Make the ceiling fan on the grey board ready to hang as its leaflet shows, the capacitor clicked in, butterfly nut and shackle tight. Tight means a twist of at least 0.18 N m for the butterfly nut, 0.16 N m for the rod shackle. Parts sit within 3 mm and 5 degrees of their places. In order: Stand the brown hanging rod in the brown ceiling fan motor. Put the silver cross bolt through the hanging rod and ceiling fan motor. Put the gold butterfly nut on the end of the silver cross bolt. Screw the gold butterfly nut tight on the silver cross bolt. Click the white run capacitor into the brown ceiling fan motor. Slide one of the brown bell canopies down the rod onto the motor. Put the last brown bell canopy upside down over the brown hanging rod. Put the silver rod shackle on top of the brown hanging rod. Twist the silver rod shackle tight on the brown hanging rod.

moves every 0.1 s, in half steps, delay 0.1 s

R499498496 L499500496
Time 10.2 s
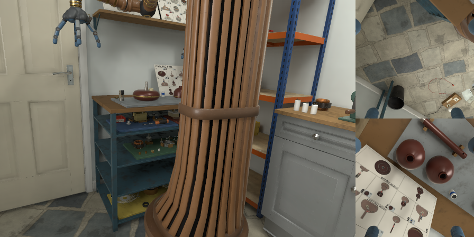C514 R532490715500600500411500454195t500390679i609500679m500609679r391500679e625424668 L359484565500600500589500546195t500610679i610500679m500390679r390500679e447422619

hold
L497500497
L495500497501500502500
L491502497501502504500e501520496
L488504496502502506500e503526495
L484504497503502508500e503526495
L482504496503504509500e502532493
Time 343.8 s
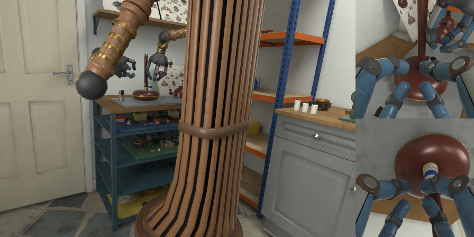C514 R461531641481596519402483490028t500475678i525500679m507523678r476500678e558430679 L424520606539529587573432490029t500524679i525500679m500476679r476500679e422529448

R571520586503568484500m497501501e523502499
R579514577510568492500m499501500
R584512569518566498500m499500500
R587512564522564501500e549512494
R587508559525558504500e552508493
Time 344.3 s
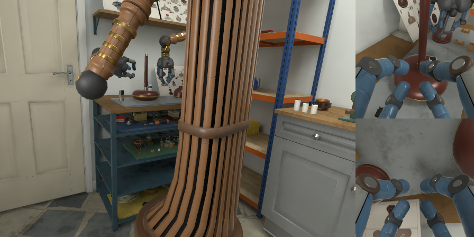C514 R481536665506596527414491551030t500475678i525500679m500525679r475500678e568432679 L424521606539529587573432490029t500524679i525500679m500476679r476500679e422529448

R586504555528552508500e558510489 Le497502505
R575500547526542508500e555512488
R560502539522532509500e544512487 Le499498504
R540510531515522508500
R522514520509512503500
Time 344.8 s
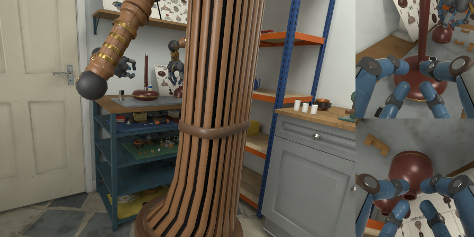C514 R502538680514589543446471579030t500475678i525500679m500525679r475500678e584434675 L424521606539529587573432490029t500524679i525500679m500476679r476500679e422529448

R510510509
hold
hold
hold
R501498497501500502500
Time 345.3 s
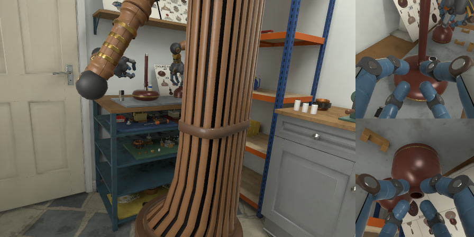C514 R505540683516588545451467581030t500475678i525500679m500525679r475500678e587436674 L424521606539529587573432490029t500524679i525500679m500476679r476500679e422529448

Rt500496500i504500500m500504500r496500500
Rt500490500i510500500m500509500r490500500
Rt500485500i515500500m500514500r485500500
Rt500483500i517500500m500517500r482500500
Rt500483500i518500500m500519500r482500500
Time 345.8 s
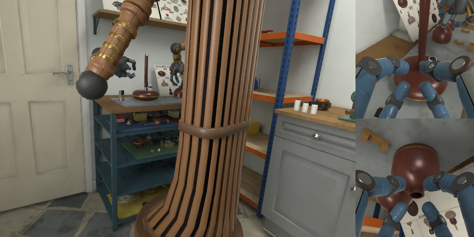C514 R505540683515588546451466580047t500466678i533500679m500533678r467500678e587436674 L424521606539529587573432490029t500524679i525500679m500476679r476500679e422529448

Rt500483500i519500500m500519500r481500500
Rt500483500i519500500m500519500r481500500
Rt500482500i519500500m500519500r481500500
Rt500482500i518500500m500519500r482500500
Rt500486500i515500500m500515500r485500500
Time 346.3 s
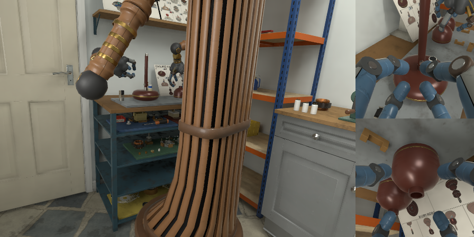C514 R505540683515588546451467580103t500438679i561500679m500561679r439500678e587436674 L424521606539529587573432490029t500524679i525500679m500476679r476500679e422529448

hold
hold
hold
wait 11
R499500498
R500512506
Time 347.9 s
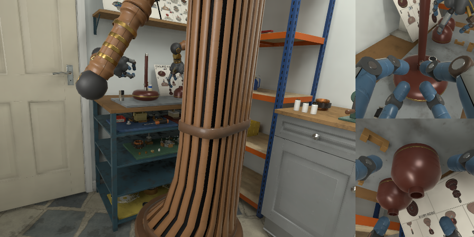C514 R505540683515588546451467580131t500425679i576500679m500575679r424500678e587436674 L424521606539529587573432490029t500524679i525500679m500476679r476500679e422529448

R503524514
R504530520
R505532521e494516500
R505532521e494516500
R504532518e494516500
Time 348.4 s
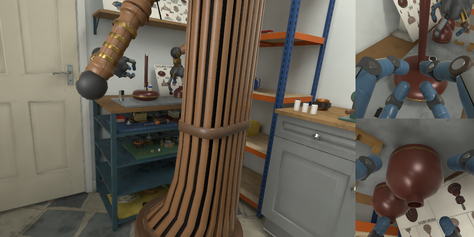C514 R506548689515588546451467581131t500424679i576500679m500575679r424500678e587440674 L424521606539529587573432490029t500524679i525500679m500476679r476500679e422529448

R505530515
R507530515
R508530512
R506528513
R505522509
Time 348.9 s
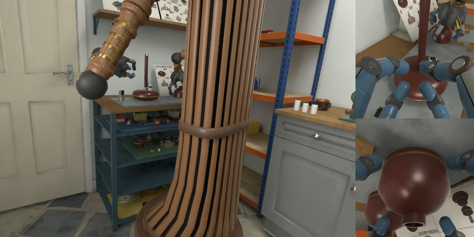C514 R507557694515588545451467581131t500425679i576500679m500575679r424500678e587445673 L424521606539529587573432490029t500524679i525500679m500476679r476500679e422529448

R506516504
R504508501
Rt500496500
hold
Rt500495501
Rt500503500i496500500m500496500r504500500
Rt500505500i495500500m500495500r506500500
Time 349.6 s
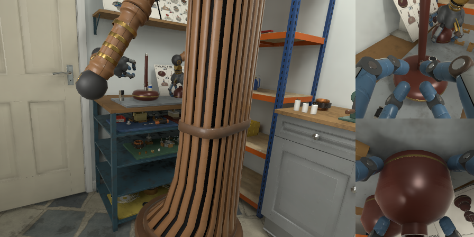C514 R508560695515588545451467581129t500427679i575500679m500575679r424500678e588447673 L424521606539529587573432490029t500524679i525500679m500476679r476500679e422529448

Ri495500500m500495500
Rt500505500i495499500m500495500r505500500
Rt500505500i495499500m500495500r505500500
Rt500505500i495499500m500495500r505500500
Rt500505500i495500500m500495500r505500500
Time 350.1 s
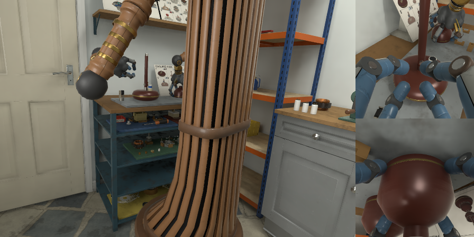C514 R508560695515588545451467581115t500433679i569500678m500569679r431500678e588447673 L424521606539529587573432490029t500524679i525500679m500476679r476500679e422529448

Rt500505500i495500500m500495500r505500500
Rt500499500i500500501m500500501r505500500
Rt500501500i499500500m500499500r501500500
Rt500504499i494500499m500494499r504500500
Rt500508499i488500498m500488498r509500499
Rt500510498i486500498m500486498r512500498
hold
hold
R499496498m501488498
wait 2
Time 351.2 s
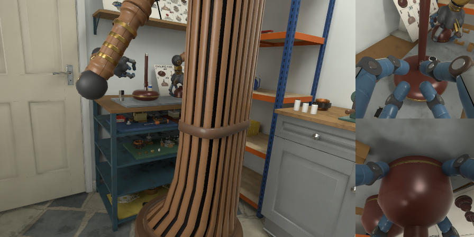C514 R508560695515588546451467580108t500437678i565500679m500565679r437500678e588447673 L424521606539529587573432490029t500524679i525500679m500476679r476500679e422529448

R501494496
R501478496e497484503
R499460498e501470504
R492442496497496499500e499460504
R483430493496490499500e499448504
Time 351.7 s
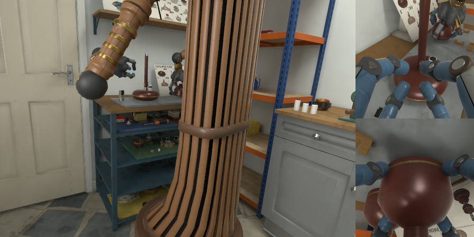C514 R508554695515588545451467580108t500437678i565500679m500565679r437500678e588444673 L424521606539529587573432490029t500524679i525500679m500476679r476500679e422529448

R464424480489476499500
R446418470484464497500
R442416467482456498500
R444416466483454499500e493428498
R444414464484452501500e488428496
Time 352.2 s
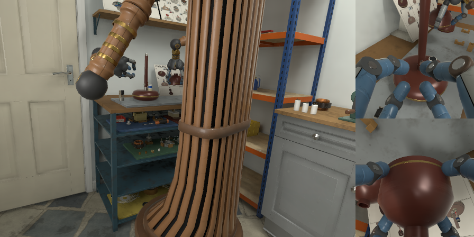C514 R495533689503593537428477565108t500437678i565500679m500565679r437500678e587427674 L424521606539529587573432490029t500524679i525500679m500476679r476500679e422529448

R439410462484452501500e490436495
R435410458485452505500e489446493
R432412455487450506500
R435410457489450510500
R440410459489450512500
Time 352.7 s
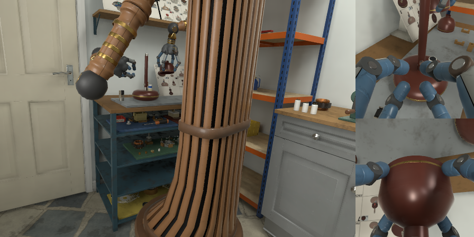C514 R478509678487597522406481528108t500437678i565500679m500565679r437500678e586409672 L424521606539529587573432490029t500524679i525500679m500476679r476500679e422529448

R444408460492450513500e508480493
R446408457495450516500e504488494
R446414451498450518500e506502498
R445420444500448519500e501512502
R445428436504446520500e494518506
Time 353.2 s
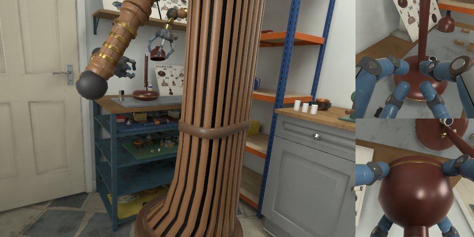C514 R462485665467594507407468484108t500437678i565500679m500565679r437500678e588404670 L424521606539529587573432490029t500524679i525500679m500476679r476500679e422529448

R448436427506444519500e487522511
R455454422512444517500e479520511
R464472424517448513500e475516513
R475488430518456509500e472512511
R480502441515464508500e472510510
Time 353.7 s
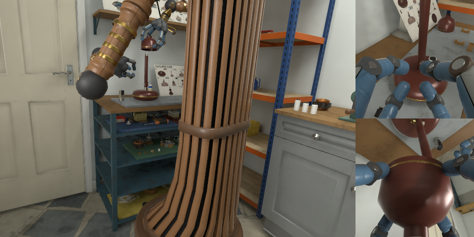C514 R449472646454589497432462437108t500437678i565500679m500565679r437500678e584407672 L424521606539529587573432490029t500524679i525500679m500476679r476500679e422529448

R487514460512476504500
R494518477507486502500
R498512488503494501500
hold
hold
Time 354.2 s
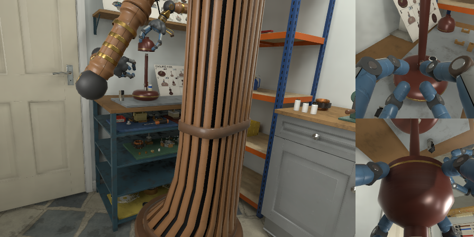C514 R447476638452588496445466424108t500437678i565500679m500565679r437500678e579409674 L424521606539529587573432490029t500524679i525500679m500476679r476500679e422529448

hold
R501516497502500506500
R500534500501500510500
R502544499500500513500
R504548499501500515500e528554501
R503546497500500513500
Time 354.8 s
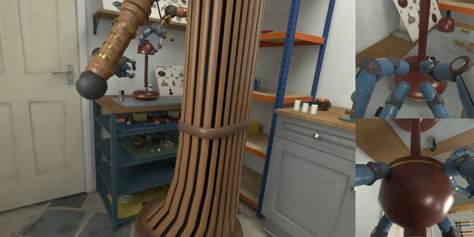C514 R446482639447585496447463424108t500437678i565500679m500565679r437500678e582416675 L424521606539529587573432490029t500524679i525500679m500476679r476500679e422529448

R500540500499500509500
R497540499498500507500
R497540497500500506500
R499534496
R501524496501502504500
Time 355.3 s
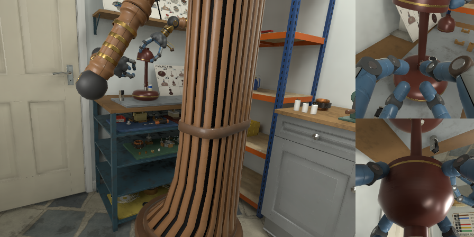C514 R446495639440579495451458424108t500437678i565500679m500565679r437500678e587430674 L424521606539529587573432490029t500524679i525500679m500476679r476500679e422529448

R501512496
R503502495500500500500
hold
hold
hold
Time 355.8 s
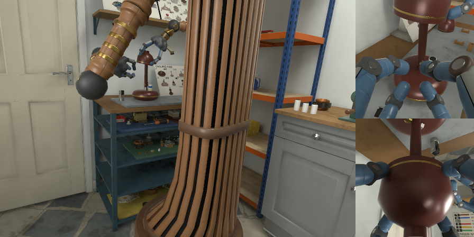C514 R446498639438579495451457424108t500437678i565500679m500565679r437500678e587434674 L424521606539529587573432490029t500524679i525500679m500476679r476500679e422529448

R501502497e496496501
R503506495
R503508495
R501510496
R501508497
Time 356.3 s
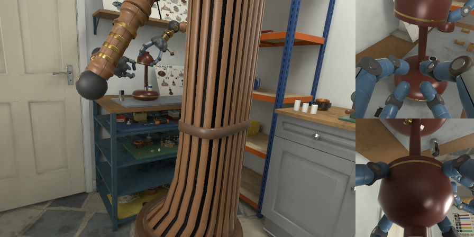C514 R446500638438579495451457424108t500437678i565500679m500565679r437500678e587434674 L424521606539529587573432490029t500524679i525500679m500476679r476500679e422529448

R503506497
R506506498
R506506498
R505504496
R503504497
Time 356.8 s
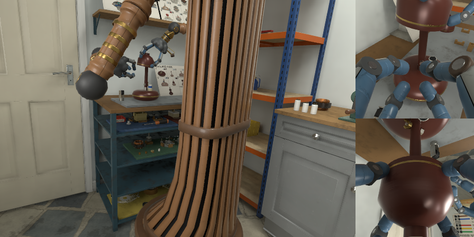C514 R447502638438579495451457424108t500437678i565500679m500565679r437500678e588436674 L424521606539529587573432490029t500524679i525500679m500476679r476500679e422529448

R501506497
R501508497
R501508497
R501508497
hold
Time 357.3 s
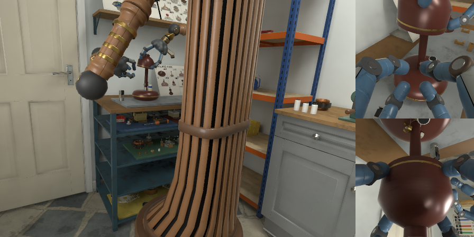C514 R447505638439579495451457424108t500437678i565500679m500565679r437500678e588438674 L424521606539529587573432490029t500524679i525500679m500476679r476500679e422529448

R501502496
R503502495501500497500t500508499i488499498m502488498r511499498
R503502497501500496500
R501500497501500496500
R499500498
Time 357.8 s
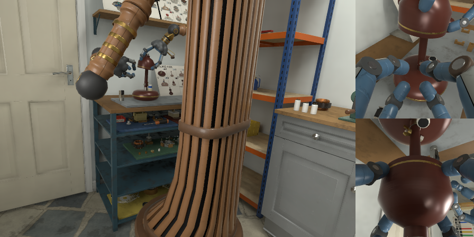C514 R447506638440580496450459424108t500437679i565500679m500565678r437500678e587438674 L424521606539529587573432490029t500524679i525500679m500476679r476500679e422529448

R499500498501500497500
R501500497501500496500
R501500497501500496500
R502500499501500496500
R502502499501500496500
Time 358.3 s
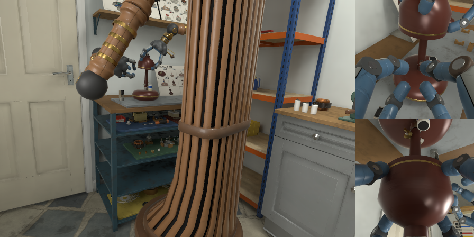C514 R447506638443582496449461424108t500437679i565499679m501564678r437500678e585436675 L424521606539529587573432490029t500524679i525500679m500476679r476500679e422529448

hold
R501502497501500496500
hold
R499500496501500496500i488501499m500488499r511498499
R501502496
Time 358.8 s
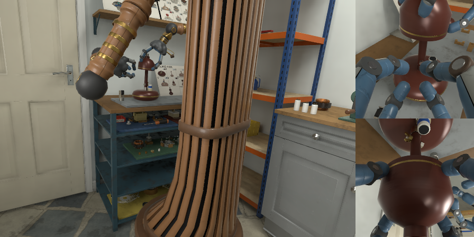C514 R447507639446584496447463424108t500437679i565499679m501564678r437500678e583434676 L424521606539529587573432490029t500524679i525500679m500476679r476500679e422529448

R501502497501500496500
hold
R501498496501500497500
R501500496501500496500
hold
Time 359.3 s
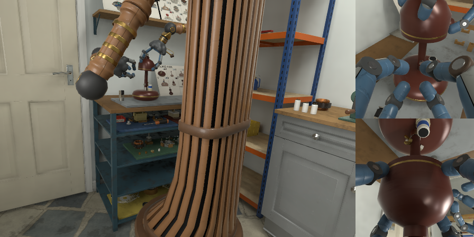C514 R448508638449586496446465423107t500437679i565500679m500564679r437499679e580433676 L424521606539529587573432490029t500524679i525500679m500476679r476500679e422529448

hold
hold
R501514497
R501530497e496520501
R501538496e492524501
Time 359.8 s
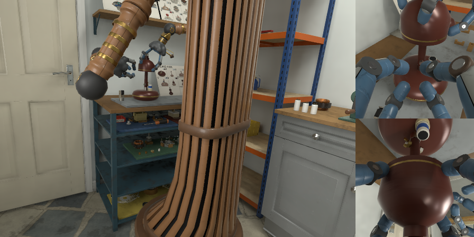C514 R448511638450587496446465423107t500437679i565500679m500564679r437499679e579433677 L424521606539529587573432490029t500524679i525500679m500476679r476500679e422529448

R503544495e494530500
R503548495
R503550495
R501550497i487500498m502489498r510499498
R503550501
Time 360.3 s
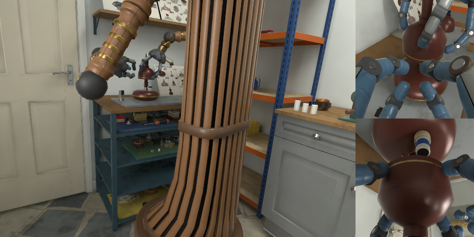C514 R448524638450587496446465423107t500437679i565500679m500564679r437499679e578442676 L424521606539529587573432490029t500524679i525500679m500476679r476500679e422529448

R503548503
R503546501
R501542497
R501536496
R499526496
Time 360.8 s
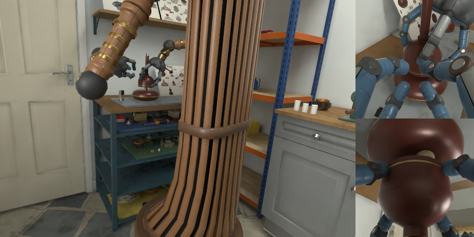C514 R447537639450587496446465423107t500437679i565500679m500564679r437499679e578452675 L424521606539529587573432490029t500524679i525500679m500476679r476500679e422529448

R499518498e494510500
R501508497e494502500
hold
R501498497
hold
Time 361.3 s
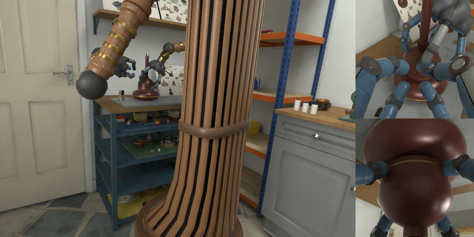C514 R447541638450587496446465423107t500437679i565500679m500564679r437499679e577455675 L424521606539529587573432490029t500524679i525500679m500476679r476500679e423529448

hold
R501500497
R501504497
R501506497
R501506497
R504504499
R504504499
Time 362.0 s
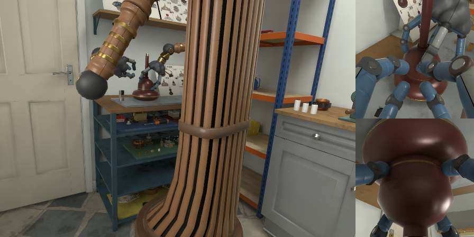C514 R447542638450587496446465423107t500437679i565500679m500564679r437499679e577456674 L424521606539529587573432490029t500524679i525500679m500476679r476500679e423529448

R504506499
R501498497
R501496497i488498498r511500498
hold
hold
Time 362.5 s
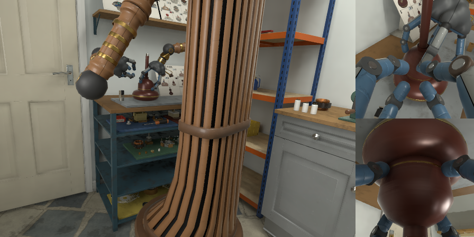C514 R447543639450587496446466423108t500437679i564500679m499565679r437499678e577456674 L424521606539529587573432490029t500524679i525500679m500476679r476500679e423529448

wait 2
Rt500505499i493499499m501493499r507500499
Rt500501500i499500500m500499500r501500500
Rt500499500i501500500m500501500r499500500
Rt500498500i501500500m500501500r498500500
Rt500498500i502500500m500502500r498500500
Rt500497500i503500500m500503500r497500500
Rt500493500i507500500m500507500r493500500
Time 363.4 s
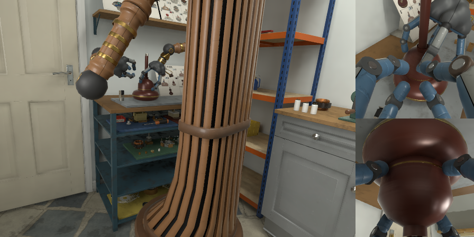C514 R448542639450587496446465423112t500435679i566500679m499566679r435500679e578456674 L424521606539529587573432490029t500524679i525500679m500476679r476500679e423529448

Rt500492500m501506500r492500500
hold
hold
Rm500501500
hold
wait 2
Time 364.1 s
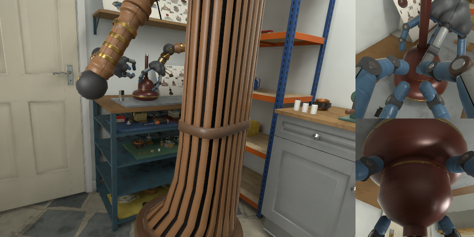C514 R448542639450587496446465423127t500426679i573500679m500573679r426500679e578456674 L424521606539529587573432490029t500524679i525500679m500476679r476500679e423529448

R504492499
R513478500
R523462501
R530446501
R538438506499502498500
R549440520496504493500
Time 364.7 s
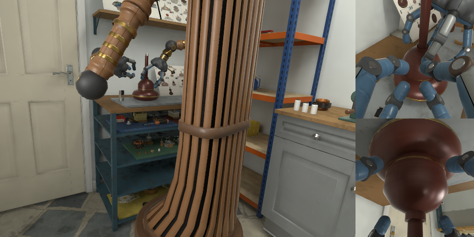C514 R452535639450586497446466423127t500426679i573500679m500573679r426500679e583450674 L424521606539529587573432490029t500524679i525500679m500476679r476500679e423529448

R558454540492510488500
R560482564487516481500e532432494
R561506581488522477500e520448496
R566514583490524476500e519460494 Le498498501
R574512581492524477500e522466490
